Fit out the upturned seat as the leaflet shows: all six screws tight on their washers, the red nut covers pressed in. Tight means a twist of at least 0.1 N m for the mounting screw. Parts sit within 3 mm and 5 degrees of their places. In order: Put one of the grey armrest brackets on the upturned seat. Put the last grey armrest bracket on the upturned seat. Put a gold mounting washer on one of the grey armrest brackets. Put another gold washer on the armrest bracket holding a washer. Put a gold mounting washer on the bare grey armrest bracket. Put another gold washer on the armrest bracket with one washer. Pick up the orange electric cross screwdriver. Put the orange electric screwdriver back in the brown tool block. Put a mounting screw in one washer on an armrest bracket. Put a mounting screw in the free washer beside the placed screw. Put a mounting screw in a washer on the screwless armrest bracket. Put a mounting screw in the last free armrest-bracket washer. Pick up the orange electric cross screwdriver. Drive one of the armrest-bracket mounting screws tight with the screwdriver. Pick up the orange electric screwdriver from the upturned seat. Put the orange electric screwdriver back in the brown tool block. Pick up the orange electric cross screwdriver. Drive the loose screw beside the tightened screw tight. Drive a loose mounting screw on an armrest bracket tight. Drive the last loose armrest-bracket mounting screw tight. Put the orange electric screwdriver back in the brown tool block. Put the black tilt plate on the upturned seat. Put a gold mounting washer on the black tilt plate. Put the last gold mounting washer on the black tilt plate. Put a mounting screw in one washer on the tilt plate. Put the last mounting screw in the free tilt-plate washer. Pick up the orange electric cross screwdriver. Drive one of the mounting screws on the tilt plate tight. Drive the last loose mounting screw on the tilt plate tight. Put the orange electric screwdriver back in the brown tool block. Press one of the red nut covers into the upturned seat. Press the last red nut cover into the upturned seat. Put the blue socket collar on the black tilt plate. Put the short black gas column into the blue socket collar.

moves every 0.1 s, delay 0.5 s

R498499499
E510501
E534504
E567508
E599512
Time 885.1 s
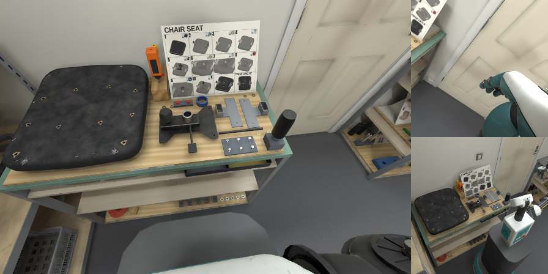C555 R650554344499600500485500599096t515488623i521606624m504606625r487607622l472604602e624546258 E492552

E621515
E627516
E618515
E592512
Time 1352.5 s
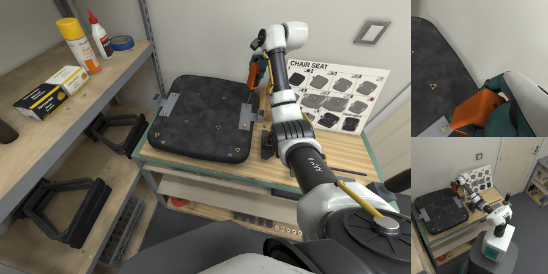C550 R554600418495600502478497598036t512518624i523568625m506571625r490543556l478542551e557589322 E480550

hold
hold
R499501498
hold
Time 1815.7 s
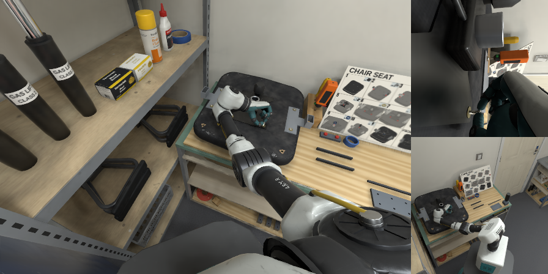C551 R566640382552572454575487565000t518535606i519555608m506544567r490541560l479540554e531607309 E480550

hold
hold
R499499499
hold
R499499498
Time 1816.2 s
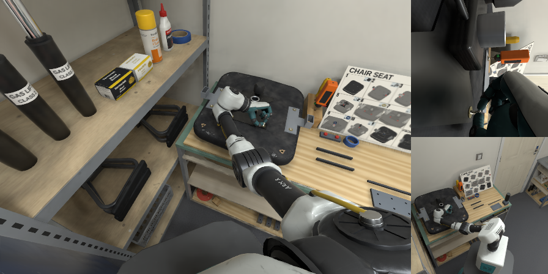C551 R566641382552572454575487565000t518535606i519555608m506544567r490541560l479540554e531607309 E480550

R499499498
hold
R500499499
hold
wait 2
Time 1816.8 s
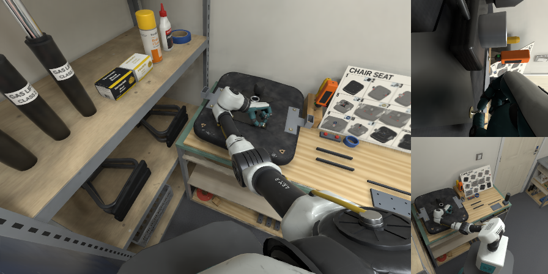C551 R566641382552572454575487565000t518535606i519555608m506544567r490541560l479540554e531607309 E480550

Ri500499500
Rt499500500i500499500
Rt500498500i500502500
Rt500495500i499504499
Rt500491501i499510499m500500502r500500501l500500501
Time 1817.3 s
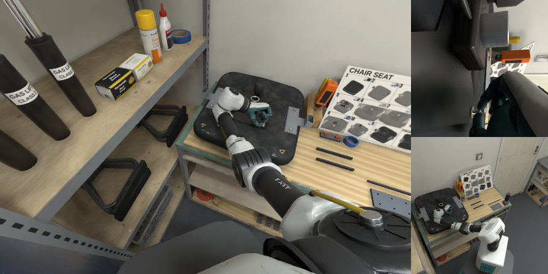C551 R566641382552572454575487565000t518535606i519555608m506544567r490541560l479540554e531607309 E480550

Rt500495500i499509500r500500502l500499502
Rt500498500m500500502r500500503l500499504
Rm500499505
Rr500500502
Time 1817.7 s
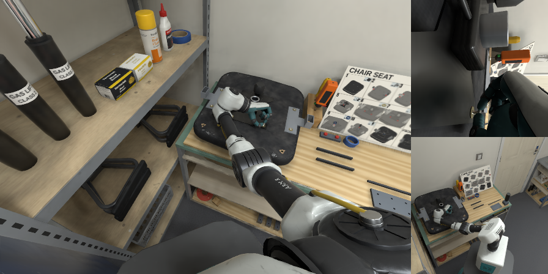C551 R566641382552572454575487565001t517534606i519556608m506544567r490541560l479540554e531607309 E480550

Rr500500502l500500502
R499497498
R499495498
R499493498r500499501
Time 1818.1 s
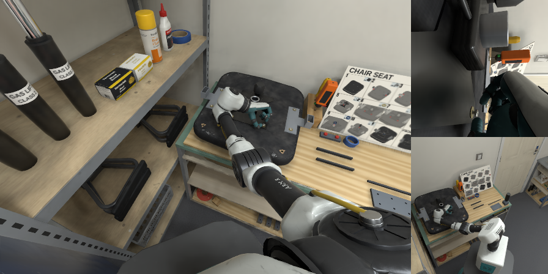C551 R566641382552572454575487565012t517528606i518566607m506544570r490541563l479539557e531607309 E480550

R499492498
R500490499
R500488499
R500489499
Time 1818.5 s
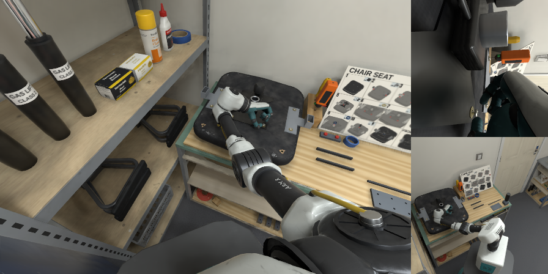C551 R566641382552572454575487565011t517528606i518566607m506543574r490541565l479539560e531607309 E480550

hold
hold
hold
R500491499501498502500
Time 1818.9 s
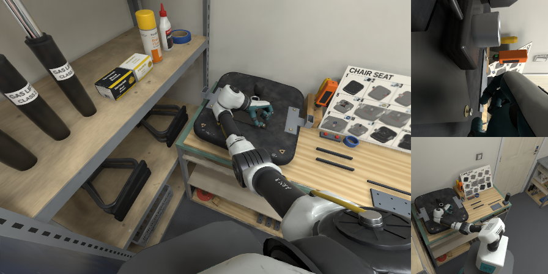C551 R566638382552572454575487565011t517528606i518566607m506543574r490540566l479539560e531607309 E480550

R501483498502496505500
R501475497503493508500
R502469497504491510500
R502467501504490511500
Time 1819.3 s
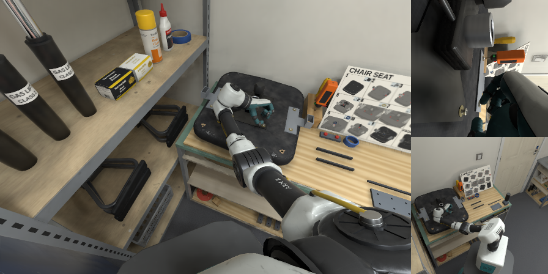C551 R566637382552572454575487565011t517528606i518566607m506543574r490540566l479539560e531607309 E480550

R503468505504490512500
R503470511505489512500
R504471515505489512500
R504473518505489512500
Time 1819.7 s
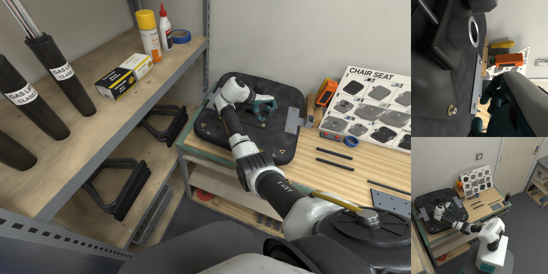C551 R567630381549577460571491570011t517528606i518566607m506543574r490540566l479539560e534609307 E480550

R505474520505489512500
R506476520505489512500
R506475521506489513500
R505475522506489513500
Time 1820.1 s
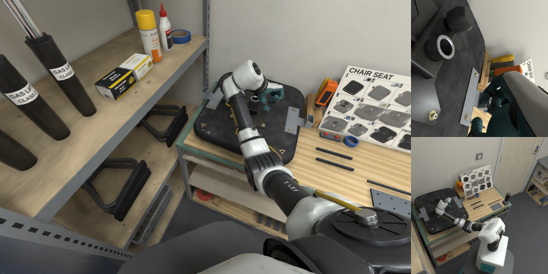C551 R568619386541587472560497580011t517528606i518566607m506543574r490540566l479539560e540609307 E480550

R504476521505489512500
R504477522505489512500
R504478521505490512500
R504479519505491511500
